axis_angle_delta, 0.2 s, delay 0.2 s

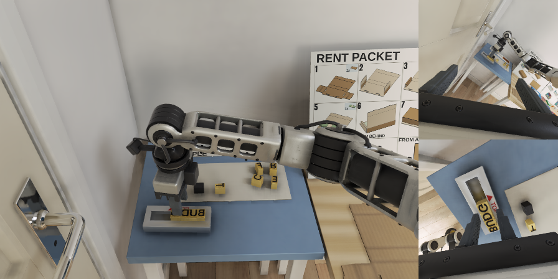R 419 -515 61, -1 0 -100, -17 -99 0, 31. L 413 57 308, 16 -94 -29, -89 -27 37, 110. Camera 317 -48 648, 5 -75 -66, -100 -4 -4

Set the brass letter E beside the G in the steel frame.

right position: -4.1 -2.1 0.9; rotation: 0.05 0.09 -0.99 32.4
left position: 0.0 0.0 0.0
